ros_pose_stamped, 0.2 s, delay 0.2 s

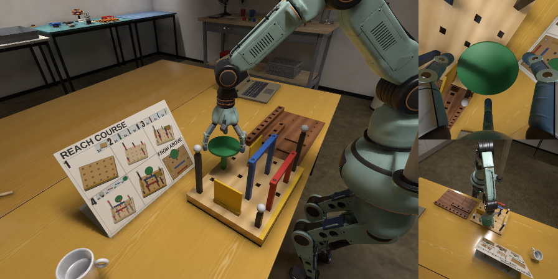R 428 288 887, 0 1 -100, 100 -3 0, 132, tips 0 -74 146, 65 37 147, -64 37 147. Base. Camera 90 865 1373, 47 -67 -58, -82 -57 -1
pose: {position: {x: 0.4282, y: 0.2878, z: 0.8869}, orientation: {x: -0.719, y: -0.695, z: -0.002, w: 0.004}}
gripper: {position: 0.1318}
thumb: {thumb_x: 0.0000, thumb_y: -0.0741, thumb_z: 0.1462}
index: {index_x: 0.0646, index_y: 0.0367, index_z: 0.1470}
middle: {middle_x: -0.0637, middle_y: 0.0366, middle_z: 0.1466}
base: {forward: 0.0000, left: 0.0000, turn_left: 0.000}

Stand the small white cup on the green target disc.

pose: {position: {x: 0.4275, y: 0.2876, z: 0.9600}, orientation: {x: -0.719, y: -0.695, z: -0.002, w: 0.004}}
gripper: {position: 0.1320}
thumb: {thumb_x: 0.0000, thumb_y: -0.0745, thumb_z: 0.1469}
index: {index_x: 0.0649, index_y: 0.0369, index_z: 0.1470}
middle: {middle_x: -0.0639, middle_y: 0.0371, middle_z: 0.1462}
base: {forward: -0.0002, left: 0.0000, turn_left: 0.000}
